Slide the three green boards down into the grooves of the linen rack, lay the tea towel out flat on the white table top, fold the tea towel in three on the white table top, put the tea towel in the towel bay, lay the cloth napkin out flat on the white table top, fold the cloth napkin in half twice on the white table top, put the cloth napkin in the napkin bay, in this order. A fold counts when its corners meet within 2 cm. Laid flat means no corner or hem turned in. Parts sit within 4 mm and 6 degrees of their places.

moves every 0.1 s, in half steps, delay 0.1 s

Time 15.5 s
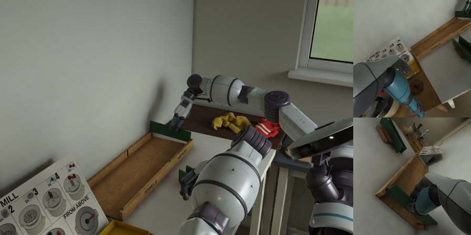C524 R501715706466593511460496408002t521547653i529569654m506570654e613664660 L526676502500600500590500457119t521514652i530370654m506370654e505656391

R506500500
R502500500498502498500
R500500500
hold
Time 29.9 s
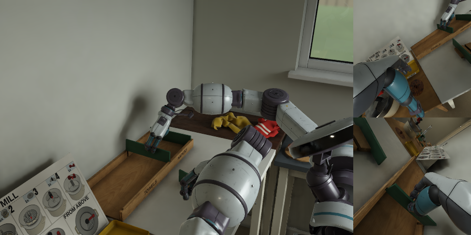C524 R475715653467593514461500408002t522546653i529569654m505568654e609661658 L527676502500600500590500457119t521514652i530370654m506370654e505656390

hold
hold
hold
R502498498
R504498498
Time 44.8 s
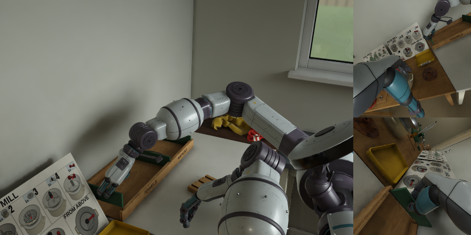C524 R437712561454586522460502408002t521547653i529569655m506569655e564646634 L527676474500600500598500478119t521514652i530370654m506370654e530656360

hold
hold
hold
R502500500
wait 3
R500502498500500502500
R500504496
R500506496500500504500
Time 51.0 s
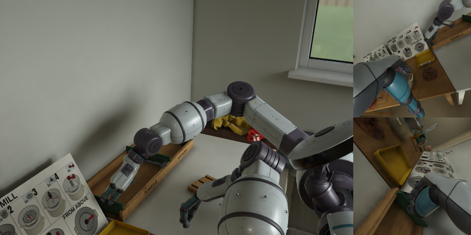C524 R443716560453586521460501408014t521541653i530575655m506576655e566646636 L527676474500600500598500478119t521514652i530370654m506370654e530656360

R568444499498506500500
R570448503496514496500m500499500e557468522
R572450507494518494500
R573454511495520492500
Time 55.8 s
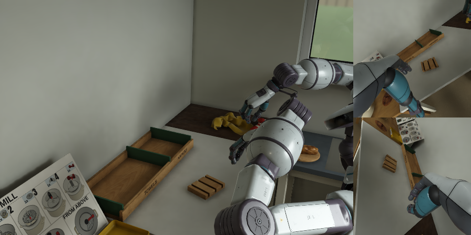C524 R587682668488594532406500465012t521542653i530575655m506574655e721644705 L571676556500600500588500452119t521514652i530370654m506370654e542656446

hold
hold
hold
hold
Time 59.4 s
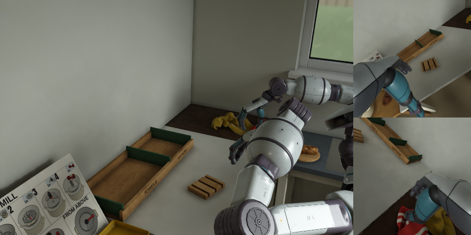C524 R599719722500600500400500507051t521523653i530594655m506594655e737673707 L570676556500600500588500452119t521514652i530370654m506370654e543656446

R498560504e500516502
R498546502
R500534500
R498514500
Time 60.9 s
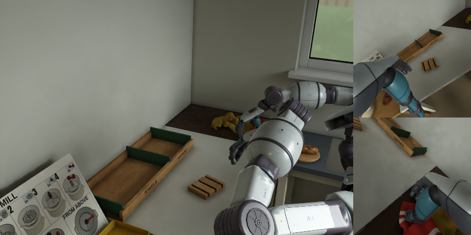C524 R598732723505600500400505507044t522526653i530592655m506589654e733671708 L570676555500600500588500452119t521514652i530370654m506370654e543657446

Rt500503500m500495500
Rt500503500i500493499m500495500
Rt500504500i500493499m500495500
Rm500495500
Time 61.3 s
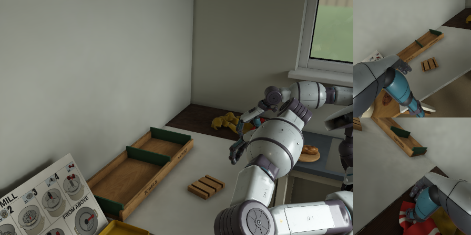C524 R598732723505600500400505507036t522530653i530589655m506583655e733671708 L570676556500600500588500452119t521514652i530370654m506370654e543657446

Rt500504500i500495500m500495500
Rt500504500m500495500
Rt500504500i500495500m500495500
Rt499504500i500494500m500495500
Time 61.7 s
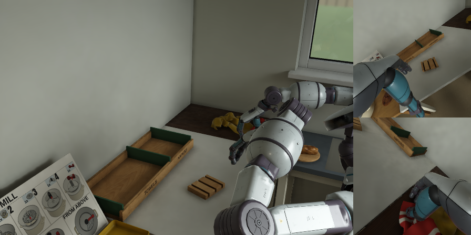C524 R598732723505600500400505507025t522535653i529586655m506575655e733671708 L570676556500600500588500452119t521514652i530370654m506370654e543657446

Rt499504500i500494500m500495500
Rt500504500i500493500m500495500
Rt500504500i500492499m500495500
Rt500504500i500492499m500494500
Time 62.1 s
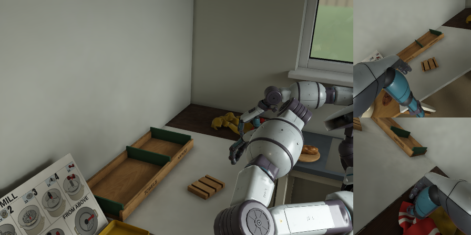C524 R598732723505600500400505507017t521539653i529582655m506570655e733671708 L570676556500600500588500452119t521514652i530370654m506370654e543657446

Rt500504500i500492499m500494500
Rt500504500m500494500
Rt500504500i500494500
R504508500t500505500i500495500
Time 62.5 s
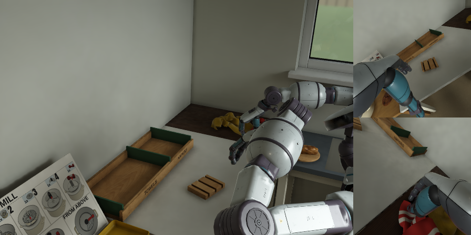C524 R598732723506600499400506507005t522544653i529574655m506563655e733671708 L570676556500600500588500452119t521514652i530370654m506370654e542657446

Rt500505500i500494500
Rt500506500i500493500
Rt500507500i500493500
Rt500508499i500492499
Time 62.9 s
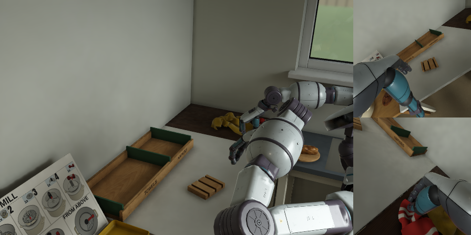C524 R598732723506600500400506507000t522547654i529569656m506562656e733671708 L570676556500600500588500452119t521514652i530370654m506370654e543657446

R502504500t500511497i500491497m500496498
R502498500500500500500t502521492i500484494m501494496
R500486500500500504500t503530488i499479491m501491495
R498474500502500506500t503529488i498478491
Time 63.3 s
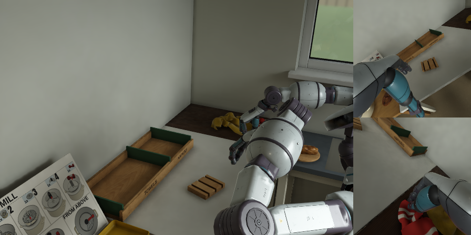C524 R598732723506600499400506507000t521551654i530566656m506559654e733671708 L570676556500600500588500452119t521514652i530370654m506370654e542657446

R498468498502500506500
R498470498502500506500i497482492
R498478498500500506500
R498484500i494489495
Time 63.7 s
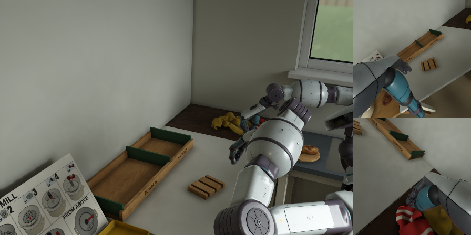C524 R598726723501600500400501507000t521560651i535556653m505559654e736673707 L570676556500600500588500452119t521514652i530370654m506370654e543657446

R498492500t503520491i494491496
Ri494490495
Ri496487493
hold
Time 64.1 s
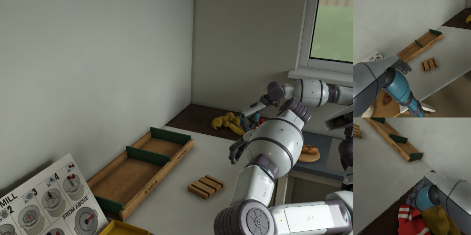C524 R597724723500600500400500507000t519561651i533559654m505560654e736672707 L570676556500600500588500452119t521514652i530370654m506370654e543657446

hold
Ri494491495
Ri494491496
hold
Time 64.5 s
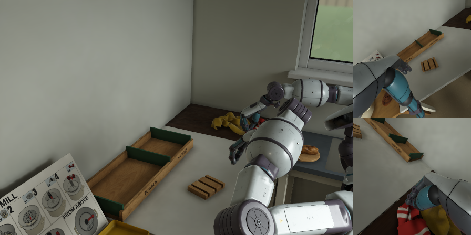C524 R597725723500600500400500507000t520562651i534557653m505560654e736672707 L570676556500600500588500452119t521514652i530370654m506370654e543657446

Ri495488494
hold
Ri498486493
Rt508517492
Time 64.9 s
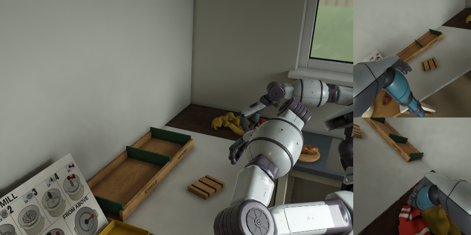C524 R597725723500600500400500507000t516562650i528559653m503562655e736672707 L570676556500600500588500452119t521514652i530370654m506370654e543657446

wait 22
R500490500500500502500
R500476500
R500458498500500504500
R500448494
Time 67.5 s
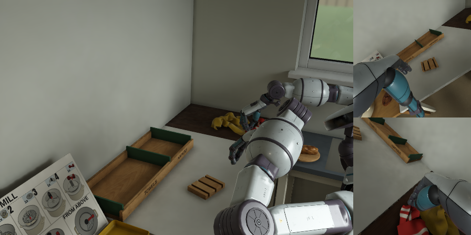C524 R597722723499600500400499507000t516562650i528559653m503562655e736672707 L570676556500600500588500452119t521514652i530370654m506370654e542657446

R498440494502500504500
R494436494502500504500
R495434492500500506500
R495434490500500506500
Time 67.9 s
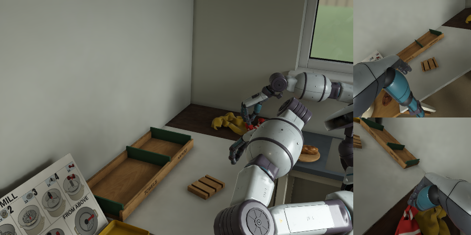C524 R597709721496600501400496507000t516562650i528559653m503562655e737671707 L570676556500600500588500452119t521514652i530370654m506370654e543657446

R495434488499500508500
R493436485501500510500
R491438483501500512500
R489438483501500512500
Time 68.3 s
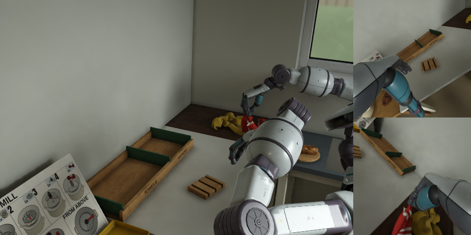C524 R595695718488599501401488507000t516562650i528559653m503562655e737669706 L570676556500600500588500452119t521514652i530370654m506370654e542657446

R487438481501500510500e496494502
R487440479501498510500
R486444475499498510500
R486442475499500512500
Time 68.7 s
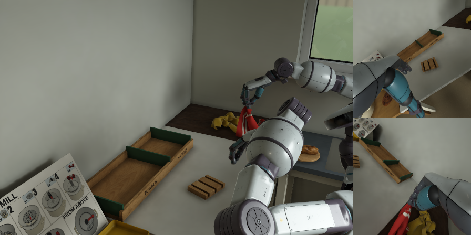C524 R592684715482598502402482507000t516562650i528559653m503562655e737668707 L570676556500600500588500452119t521514652i530370654m506370654e543656446

R486446475499500510500
R487458479501500510500
R489468483
R495478490500500504500
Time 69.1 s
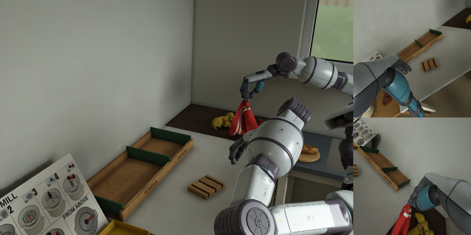C524 R589674710475597502403475507000t516562650i528559653m503562655e736665706 L570676556500600500588500452119t521514652i530370654m506370654e543656446

hold
R498498500500500502500
hold
R500500500
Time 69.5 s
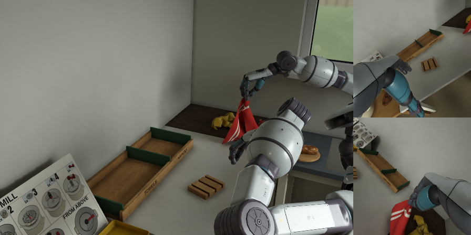C524 R589672709474597502404474507000t516562650i528559653m503562655e735664706 L570676556500600500588500452119t521514652i530370654m506370654e543656446

hold
hold
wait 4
L500500504
L499500514502502496500
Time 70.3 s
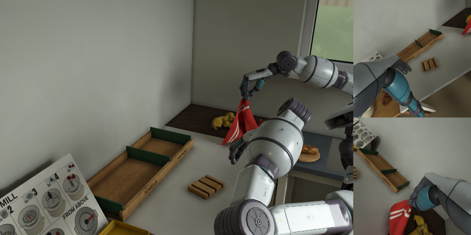C524 R589672709474597502404474507000t516562650i528559653m503562655e736664706 L570676556500600500588500452119t521514652i530370654m506370654e543656446

L498502534505506492500e493500518
L498504558507508488500e486496529
L497506580509512485500e481496543
L495506602513514481500e479496551
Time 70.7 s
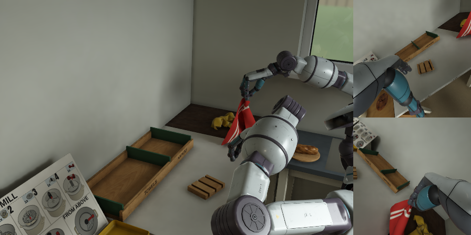C524 R589671709474597502404474507000t516562650i528559653m503562655e736664706 L570676567508600504585495447119t521514652i530370654m506370654e540656452

L494510620516514477500e476496561
L493514638520514475500e475496570
L492520652522514473500e475498578
L489526662524514474500e474504584
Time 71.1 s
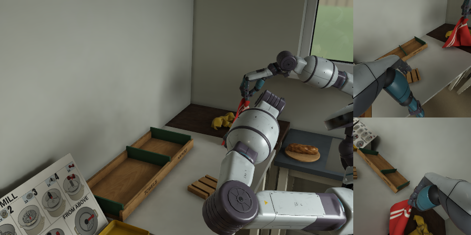C524 R589672709474597502404474507000t516562650i528559653m503562655e735664706 L569679594525596513578488438119t521514652i530370654m506370654e534654467

L487534669524512474500e476504591
L482544671526508474500e480506593
L480552671528506476500e484508595
R500500500 L479558667527506480500e488510595
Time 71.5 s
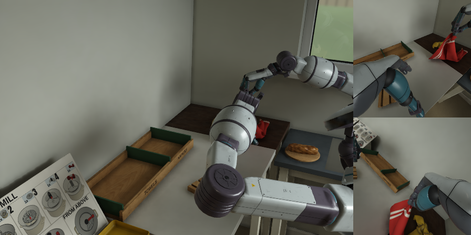C524 R589672709474597502404474507000t516562650i528559653m503562655e735664706 L567685624541588522571484431119t521514652i530370654m506370654e531655482

Re500500500 L477564659527504484500e492512596
L474568647525502488500e494516592
L475564633525502492500e498512586
L478572615522500493500e501516580
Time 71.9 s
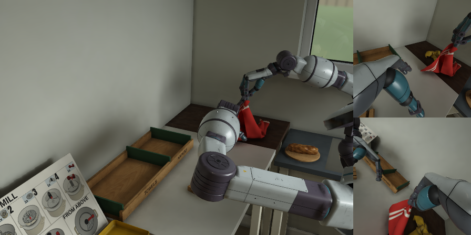C524 R589671709474597502404474507000t516562650i528559653m503562655e735664706 L562697656552579533566488426119t521514652i530370654m506370654e528656502

L479564603522500495500e503512572
L482560587518500499500e506512565
L485550571516500501500e506510555
L488536553514500501500e507504545
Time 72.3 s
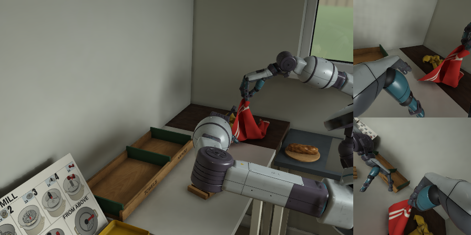C524 R589672709474597502404474507000t516562650i528559653m503562655e735664706 L558710676554573541564495424119t521514652i530370654m506370654e529659518

L492528536510500501500e506502530
Re500504500 L495518522
L497506512504498500500e501500508
L498506504
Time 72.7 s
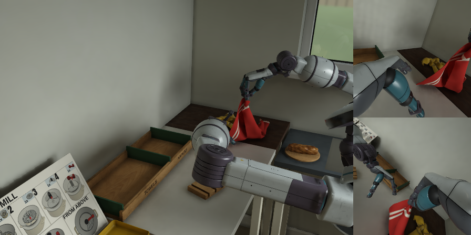C524 R589672709474597502404474507000t516562650i528559653m503562655e736663706 L557715683554571545564500423119t521514652i530370654m506370654e530660525

L498494502
hold
hold
hold
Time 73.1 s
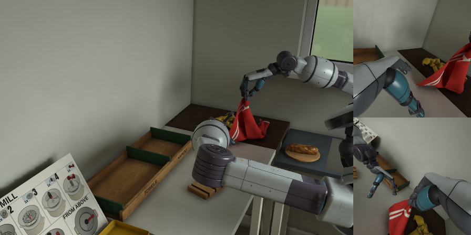C524 R589672709474597502404474507000t516562650i528559653m503562655e736664706 L557715683554571546564500423119t521514652i530370654m506370654e530660525

hold
hold
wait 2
L500502502
L502508506500502500500t500497501i500503501m500504500
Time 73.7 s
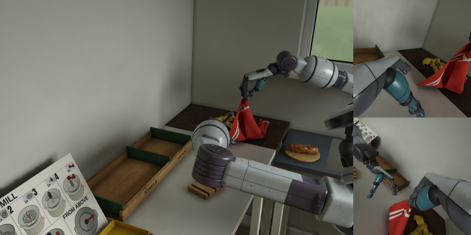C524 R589672709474597502404474507000t516562650i528559653m503562655e736664706 L557715683554571546564500424119t521514652i530370654m506370654e530660525

L505514514500504500500t500493501i500507501m500507500
L510524527500508500500t500490501i500510501m500510500
L514532537500510500500t500490500i500510500m500510500
L517538543500510500500t500490500i500509500m500511500e507538547
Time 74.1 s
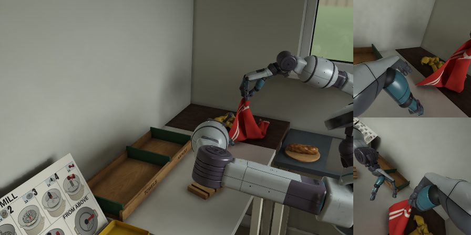C524 R589672709474597502404474507000t516562650i528559653m503562655e736664706 L558718687556571543561500421105t522504653i530380655m506379654e530663528

L519536545500510500500t500490500i500510500m500511500
L525534548500510500500t500489500i500510500m500511500
L527534548502508500500t500489500i500510500m500510500e513536551
L525524544502504500500t500499500i500499500m500501500
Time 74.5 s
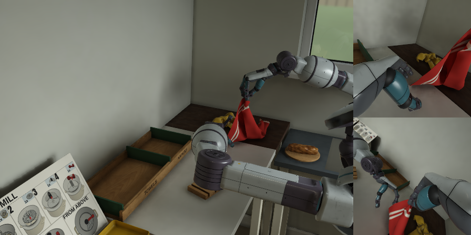C524 R589672709474597502404474507000t516562650i528559653m503562655e736663706 L563726697559571539555500416075t522490653i530395655m506395654e532674541

L524520536t500493500i500503500m500502500
L518510527t499500500i500501500
L513508517t500496500i500504500m500505500
L505504510t500498500i500504500m500504500
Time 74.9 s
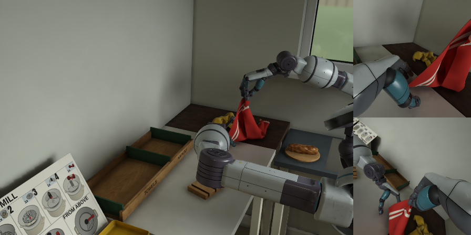C524 R589672709474597502404474507000t516562650i528559653m503562655e736664706 L567729703559571538554500416070t521487653i530396655m506396654e534675546

L502502504t500497500i500502500m500501500
Lt501486499i500508499m500504499
Lt500499500i500501500m500501500
hold
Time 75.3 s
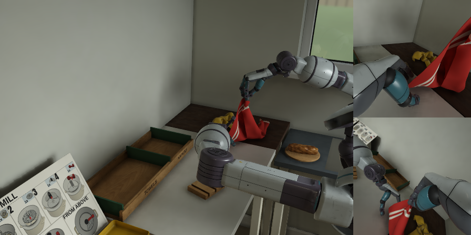C524 R589672709474597502404474507000t516562650i528559653m503562655e736664706 L567730703559571539554500416056t522478653i530403654m506401654e535675547

hold
Lt500496500i500505500m500503500
Lt500496500m500505500
Lt500496500i500505500m500505500
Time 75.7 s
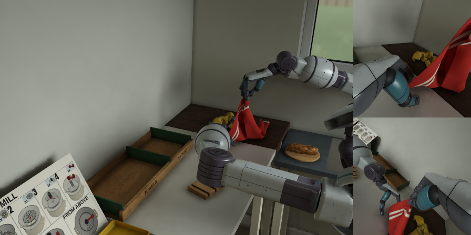C524 R589672709474597502404474507000t516562650i528559653m503562655e736664706 L567730703559571539555500416058t521480653i530403655m506402654e535675547

Lt500496500i500506500m500505500
Li500506500m500505500
Lt500496500i500506500m500505500
Lt500496500i500506500m500505500
